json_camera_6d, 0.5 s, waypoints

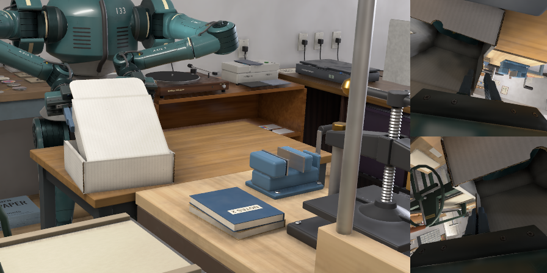R -332 -27 1646, 33 67 -66, 93 -13 34, 2. L -164 -72 1756, 34 67 -66, 89 -2 45, 25. Base. Camera 561, 4 -96 -27
{"right": {"position": [-0.332, -0.027, 1.646], "rotation": [-0.137, 0.730, 0.669, 0.933, -0.132, 0.335], "gripper": 0.002}, "left": {"position": [-0.164, -0.072, 1.756], "rotation": [-0.292, 0.741, 0.605, 0.893, -0.016, 0.450], "gripper": 0.025}, "base": [0.000, 0.000, 0.000]}

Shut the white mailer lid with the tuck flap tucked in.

{"right": {"position": [-0.332, -0.026, 1.645], "rotation": [-0.138, 0.719, 0.681, 0.938, -0.127, 0.323], "gripper": 0.004}, "left": {"position": [-0.120, -0.095, 1.791], "rotation": [-0.290, 0.737, 0.611, 0.894, -0.018, 0.447], "gripper": 0.025}, "base": [0.000, 0.000, 0.000]}
